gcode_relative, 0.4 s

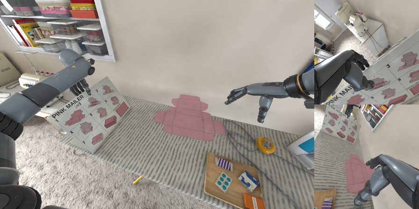R 489 -266 1267, 4 2 -100, 70 71 5, 96, tips 17 -13 122, 29 106 123, 6 107 125, -18 107 121. L 616 520 1165, -6 -21 -98, -25 -95 21, 44, tips 17 -16 124, 26 -77 125, 6 -77 124, -15 -77 121. Base. Head 9 42. Camera 133 13 1576, 73 11 -67, 15 -99 0

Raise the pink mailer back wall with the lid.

T2 G91 G1 X6.7 Y23.9 Z52.3 A0.5 B0.0 C0.0 S43.8
